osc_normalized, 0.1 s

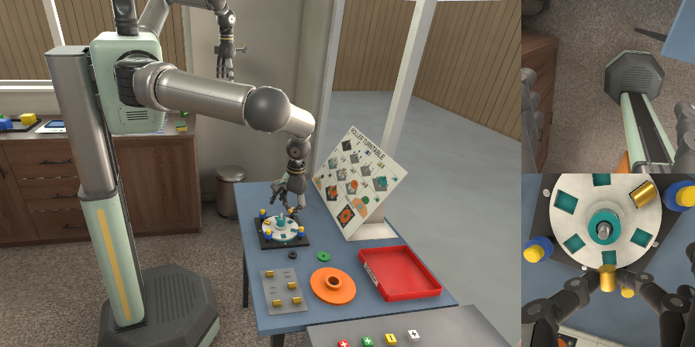R 503 -296 81, -1 0 -100, -33 95 0, 13, tips 0 -17 145, 23 79 145, 0 14 146, -23 78 145. L 421 270 415, 0 0 -100, 0 -100 0, 126, tips 0 76 145, 23 -74 147, 0 -74 147, -23 -74 147. Base. Camera 92 -1064 696, 31 82 -48, 94 -34 4

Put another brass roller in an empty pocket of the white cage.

[0.003, -0.001, -0.062, 0.000, 0.000, 0.000, 1.00, 0.000, 0.000, 0.000, 0.000, 0.000, 0.000, 0.000, 0.000, 0.000, 0.000, 0.000, 0.000, 0.000, 0.000, 0.000, 0.000, 0.000, 0.000, -1.00, 0.000, 0.000, 0.000, 0.000, 0.000, 0.000, 0.000, 0.000, 0.000, 0.000, 0.000, 0.000, 0.000, 0.000, 0.000]
